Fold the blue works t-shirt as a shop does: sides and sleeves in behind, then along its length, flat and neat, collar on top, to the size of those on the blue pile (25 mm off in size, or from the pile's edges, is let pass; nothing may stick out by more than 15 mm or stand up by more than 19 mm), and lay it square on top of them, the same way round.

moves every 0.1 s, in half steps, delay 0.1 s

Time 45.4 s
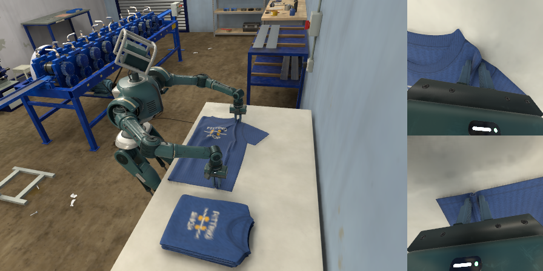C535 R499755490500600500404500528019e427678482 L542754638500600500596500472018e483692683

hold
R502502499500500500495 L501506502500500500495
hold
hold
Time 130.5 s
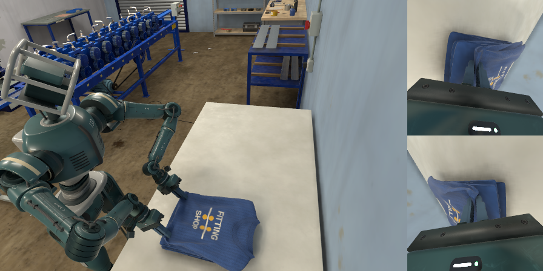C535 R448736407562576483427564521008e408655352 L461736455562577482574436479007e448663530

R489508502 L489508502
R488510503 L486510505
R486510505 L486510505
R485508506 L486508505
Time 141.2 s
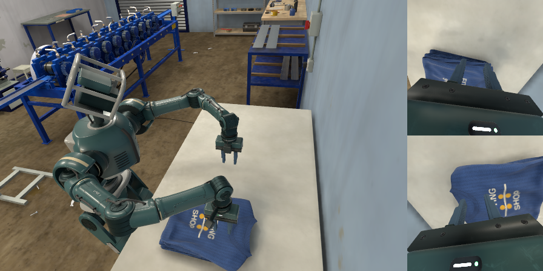C535 R502709392500600500404500527041e430652368 L514699473500600500596500472040e480651539

R491498494497486499500 L509502477502518496500
R491498494496484498503 L510502476502520496500
R491498494498482497500 L512502475502522496500
R490498492498482497503 L511504473503524493503
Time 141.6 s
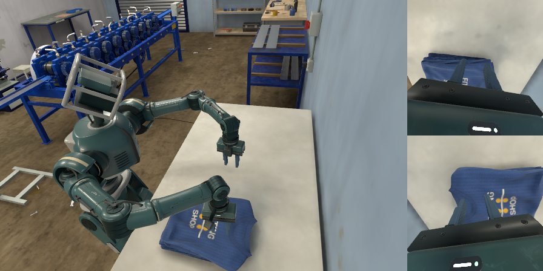C535 R500708391502600498401503516043e428652366 L517699468503600501591497458040e481651534

R488498493496480498500 L511506470503526493500
R488498493496478498500 L513506469503528493500
R487498492495478496500 L514506467503530493500
R486496490495476496503 L512508465503530493500
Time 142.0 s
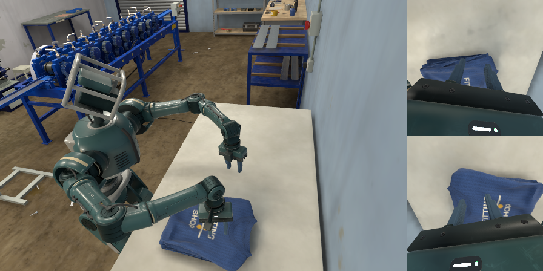C535 R497708389505600496400505500044e425651363 L519700461509600502580495440043e481651528

R486496490496476498500 L512510465503530493500
R486498493496476498500 L514510464504532492500
R486498493495474496500 L513510462504532492500
R484498491497474495504 L511512463504532492503
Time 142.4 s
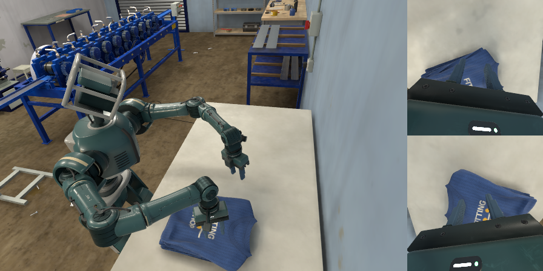C535 R494707388509599493402507481047e422651360 L522702453514599503563493423043e481652520

R486498490497474495500 L511514463504534492500e494502466
R487496492495474496500 L513516462503534493500e494504466
R486496493496474498500 L512516465503532493500e495508467
R484498491496476498503 L511518466504532492500e493510471
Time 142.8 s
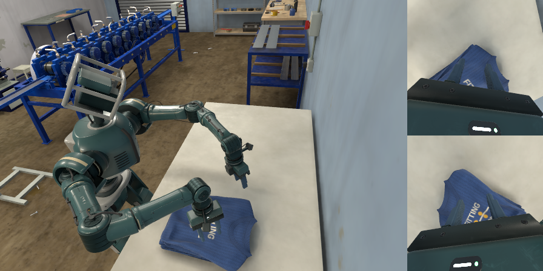C535 R491706386513599492408509461051e417651357 L525706445520598501541493409046e479653512

R486498490495476496500 L510518464504534492500e491508472
R486498490495476496500 L510520464503532493500
R486496493496476498500 L508520466503530493503
R487496495496476498503 L506520467503530493500
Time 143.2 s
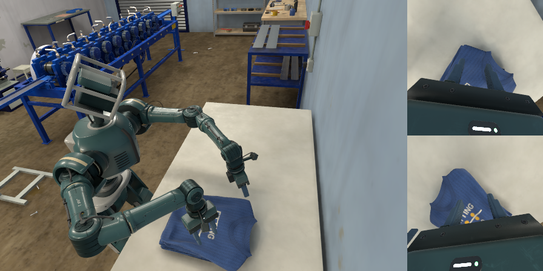C535 R488706384517598492417510444054e412651353 L527710437525597499517494402046e478655505

R488498493495476496500 L507520468503530493500
R488498493495478496500 L509520470503528493500
R488498493496480498500 L505520472503526493500
R488498493498480497500 L504520473503526493500
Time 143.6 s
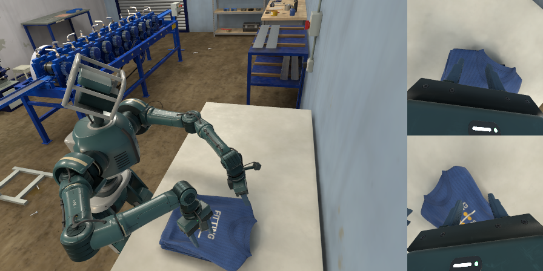C535 R485705382521597492429510430057e408652351 L529714430529595495495496400049e476659499

R489498495498482497500 L506518477503522493500
R492498496497484499503 L504518478502520496500
R492498496497486499500 L502516482502518496500
R492498496499488498500 L502514484502516496500
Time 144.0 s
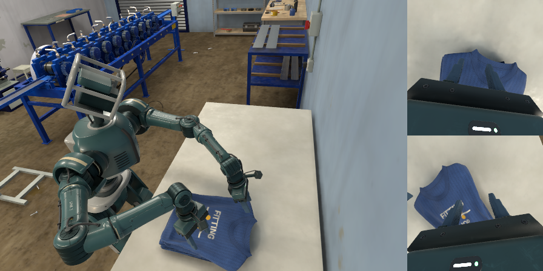C535 R483705381524597493439509421060e404652349 L530718425532594492478499402049e474662494

R496500498499494498500 L502508492501510497500
hold
hold
hold
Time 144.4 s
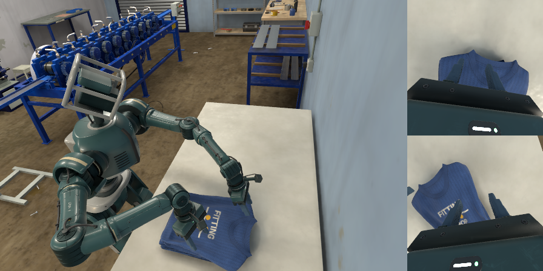C535 R482705381525597493442509419060e402653348 L530720424533594490472500404049e473663493

hold
hold
R500498500
R499498498
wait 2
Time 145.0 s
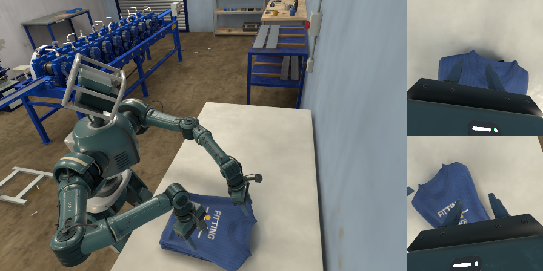C535 R482705381525597493442509419060e402652348 L530720424533594490472500404049e473663493

hold
L502510499
L503520501
R500500500 L503530501
Re501492502 L504532502
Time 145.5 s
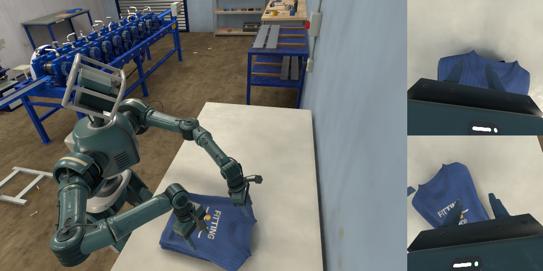C535 R482705381525597493442509419060e402652348 L530722424533594490472500404049e473665493

L503536501
L503536501
L503538501
L504534502
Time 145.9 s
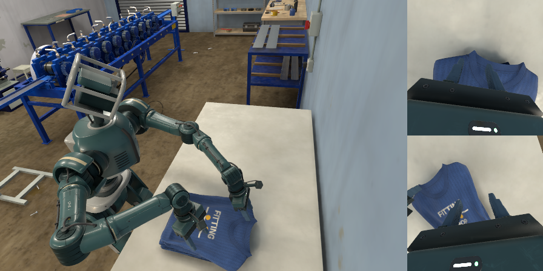C535 R482704381525597493442509419060e402651348 L531730424533594490472500404049e472669491

L504530502
L503522501
L500514500
L500504500
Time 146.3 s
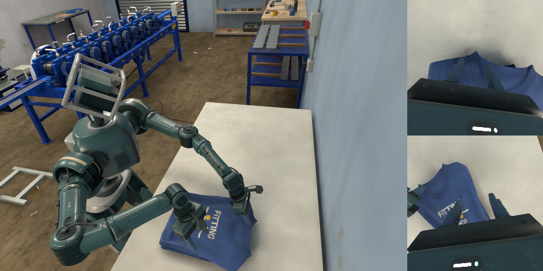C535 R482704381525597493442509419060e402651348 L532736424533594490472500404049e470673490

hold
hold
L500504500
L500508500
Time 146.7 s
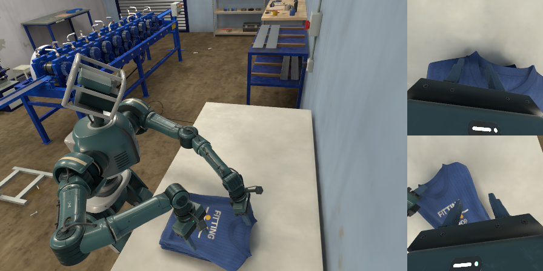C535 R482704381525597493442509419060e402652348 L532737424533594490472500404049e470673490

L500510500
L500510500
L500512500
L500512500
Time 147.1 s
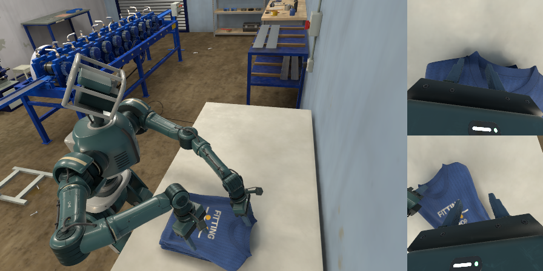C535 R482704381525597493442509419060e402651348 L532738424533594490472500404049e470674489

L500512500
hold
hold
L500508500498500501493
L500506500498500501490
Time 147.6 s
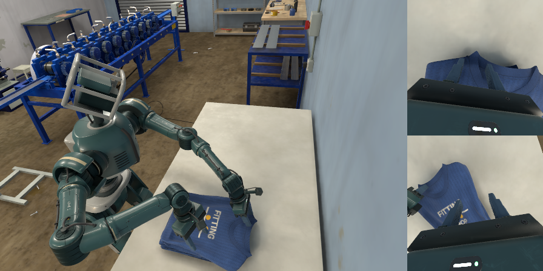C535 R482704381525597493442509419060e402651348 L532739424534594491472500404049e469674489

hold
L499504498498500501497
hold
hold
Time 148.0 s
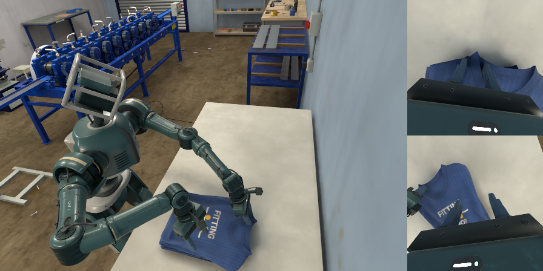C535 R482704381525597493442509419060e402652348 L532739425534594490473500404037e470674489

L499506498501500502494
hold
L498504497498502501500
hold
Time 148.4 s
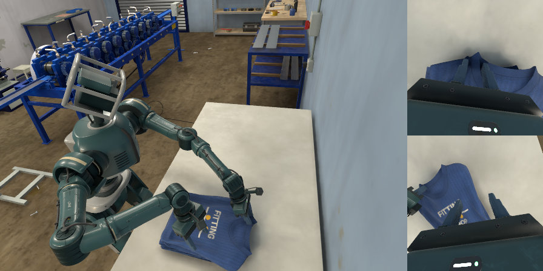C535 R482704381525597493442509419060e402651348 L532739425533594491473501404031e469674488

hold
hold
L499506498500500500494
hold
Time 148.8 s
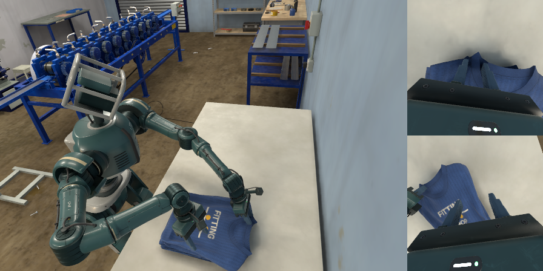C535 R482704381525597493442509419060e402651348 L532739425533594490472500404031e470674489

hold
hold
L496506498498500501495
hold
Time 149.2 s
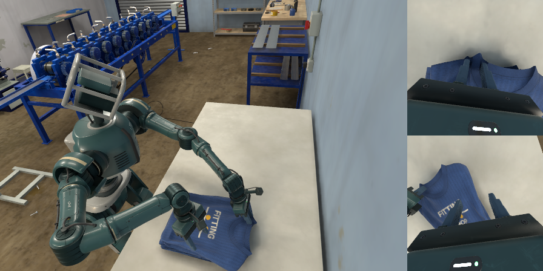C535 R482704381525597493442509419060e402651348 L532739425534594491472500404022e469674489

hold
hold
L499506498501500502493
hold
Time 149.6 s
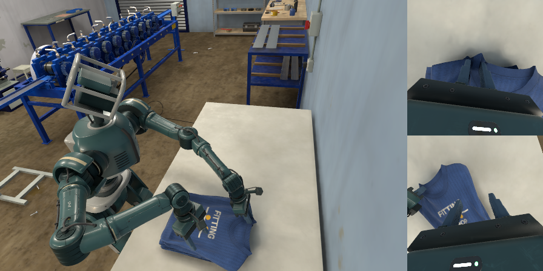C535 R482704381525597493442509419060e402652348 L532739425534594490472500404017e470674489

hold
hold
L496506498498500501494
hold
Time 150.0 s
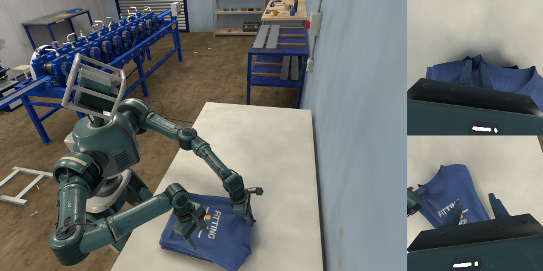C535 R482704381525597493442509419060e402651348 L532739425533594491473500404011e469674488

L499506498
hold
L499506498500502500497
hold
